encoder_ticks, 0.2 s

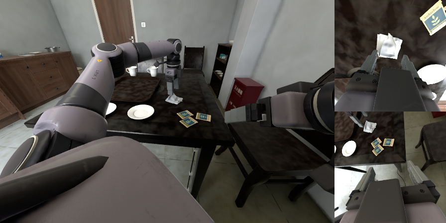R joints 110 13 -84 104 -97 56 -130, 407 121 913, 37 64 -67, 80 -59 -12, 94. L joints -54 126 51 58 110 -90 -67, 509 518 833, 7 2 -100, -90 -42 -7, 70. Torso joints 136. Camera 113 70 1080, 52 66 -55, 79 -62 0
3301,2198,1092,3231,939,2681,569,94,1431,3480,2631,2709,3301,1028,1280,70,136

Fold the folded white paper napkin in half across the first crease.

3302,2198,1092,3231,939,2682,570,94,1387,3533,2638,2599,3341,983,1228,70,136
